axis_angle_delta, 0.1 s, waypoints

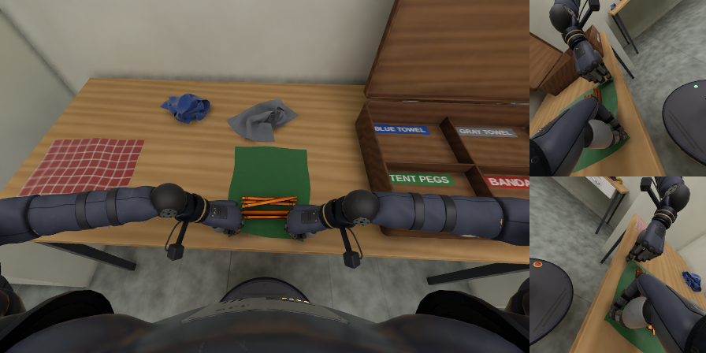R 300 -88 17, 0 2 -100, 11 99 2, 0, tips 15 37 125, 18 48 125, 6 44 68, -10 40 61, -21 39 55. L 311 91 18, 0 -3 -100, -8 100 -3, 0, tips 14 -40 126, 16 -53 126, 7 -43 68, -9 -40 60, -21 -39 54. Base. Head 0 58. Camera 119 0 620, 53 0 -85, 0 -100 0

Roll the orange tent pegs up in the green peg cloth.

right position: 0.3 0.0 1.6; rotation: 0.99 0.10 0.08 0.1; thumb: 0.2 1.3 -0.4; index: 0.1 -0.9 -0.4; middle: 0.0 0.0 -0.5; ring: 0.0 0.1 -0.3; little: 0.0 0.1 -0.3
left position: 0.3 0.0 1.5; rotation: -0.80 0.36 0.47 0.1; thumb: 0.1 -1.5 -0.5; index: 0.2 1.3 -0.5; middle: 0.0 0.0 -0.4; ring: -0.1 -0.1 -0.2; little: 0.0 -0.2 -0.2
base: 0.0 0.0 -0.1
head: -0.9 0.0
